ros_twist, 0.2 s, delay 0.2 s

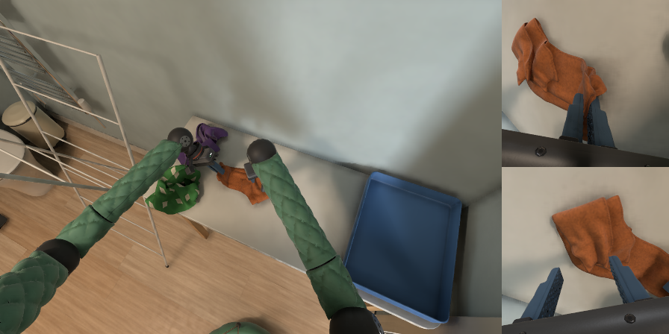R 752 175 89, 11 10 -99, -71 70 -1, 60. L 726 346 47, 7 -56 -83, -10 82 -56, 7. Base. Camera 368 -44 953, 41 27 -87, 43 -90 -8

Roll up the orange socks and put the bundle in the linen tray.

right_twist: {linear: {x: 0.009, y: 0.028, z: -0.074}, angular: {x: 0.03, y: 0.02, z: 0.00}}
right_gripper: {position: 0.058}
left_twist: {linear: {x: 0.000, y: 0.000, z: 0.000}, angular: {x: 0.00, y: 0.00, z: 0.00}}
left_gripper: {position: 0.007}
cmd_vel: {linear: {x: 0.000, y: 0.000}, angular: {z: 0.00}}
